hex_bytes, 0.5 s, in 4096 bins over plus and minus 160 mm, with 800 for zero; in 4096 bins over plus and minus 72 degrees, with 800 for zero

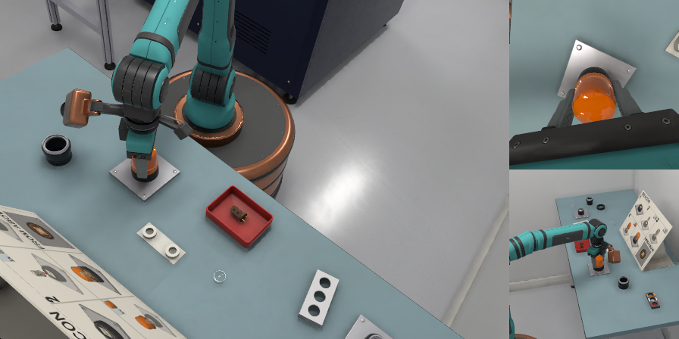R -117 807 623, -1 100 0, -2 0 -100, 56. Camera 854, 12 78 61, 99 -15 0

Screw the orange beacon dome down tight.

7FB7FC802801806C728AB
